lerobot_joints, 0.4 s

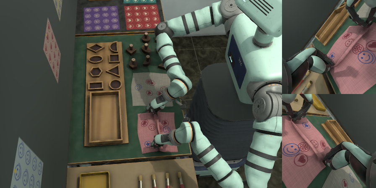R joints 77 21 -81 107 65 -110 132, 427 63 28, 0 0 -100, 99 12 0, 0, tips 10 37 101, 18 42 104, 4 57 105. L joints 24 58 -31 132 54 -91 79, 429 226 27, 0 0 -100, -99 12 0, 0, tips 10 -40 101, 17 -45 105, 3 -49 103. Torso joints 205. Base. Camera 581 623 1095, -7 -53 -85, -100 9 3
{"right_j1.pos": 77.2, "right_j2.pos": 20.9, "right_j3.pos": -81.3, "right_j4.pos": 107.2, "right_j5.pos": 65.3, "right_j6.pos": -109.9, "right_j7.pos": 131.9, "right_grip.pos": 0, "right_thumb_x.pos": 9.9, "right_thumb_y.pos": 37.2, "right_thumb_z.pos": 101.1, "right_index_x.pos": 17.8, "right_index_y.pos": 41.7, "right_index_z.pos": 103.8, "right_middle_x.pos": 3.8, "right_middle_y.pos": 56.8, "right_middle_z.pos": 105.1, "left_j1.pos": 23.8, "left_j2.pos": 58.0, "left_j3.pos": -31.4, "left_j4.pos": 131.7, "left_j5.pos": 54.2, "left_j6.pos": -90.6, "left_j7.pos": 79.2, "left_grip.pos": 0, "left_thumb_x.pos": 9.8, "left_thumb_y.pos": -40.5, "left_thumb_z.pos": 101.3, "left_index_x.pos": 17.3, "left_index_y.pos": -44.8, "left_index_z.pos": 105.0, "left_middle_x.pos": 2.9, "left_middle_y.pos": -49.0, "left_middle_z.pos": 103.4, "t1.pos": 205.1, "forward.pos": 0.0, "left.pos": 0.0, "turn_left.pos": 0.0}

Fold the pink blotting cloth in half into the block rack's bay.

{"right_j1.pos": 77.0, "right_j2.pos": 20.5, "right_j3.pos": -81.5, "right_j4.pos": 106.9, "right_j5.pos": 64.9, "right_j6.pos": -109.8, "right_j7.pos": 132.0, "right_grip.pos": 82, "right_thumb_x.pos": 12.0, "right_thumb_y.pos": 0.2, "right_thumb_z.pos": 104.5, "right_index_x.pos": 17.4, "right_index_y.pos": 78.6, "right_index_z.pos": 105.2, "right_middle_x.pos": 3.8, "right_middle_y.pos": 78.6, "right_middle_z.pos": 104.8, "left_j1.pos": 23.7, "left_j2.pos": 58.1, "left_j3.pos": -31.4, "left_j4.pos": 131.8, "left_j5.pos": 54.2, "left_j6.pos": -90.6, "left_j7.pos": 79.2, "left_grip.pos": 0, "left_thumb_x.pos": 16.4, "left_thumb_y.pos": -62.9, "left_thumb_z.pos": 88.1, "left_index_x.pos": 16.3, "left_index_y.pos": -25.2, "left_index_z.pos": 94.5, "left_middle_x.pos": 3.6, "left_middle_y.pos": -41.9, "left_middle_z.pos": 100.3, "t1.pos": 205.1, "forward.pos": 0.1, "left.pos": 0.1, "turn_left.pos": 0.0}
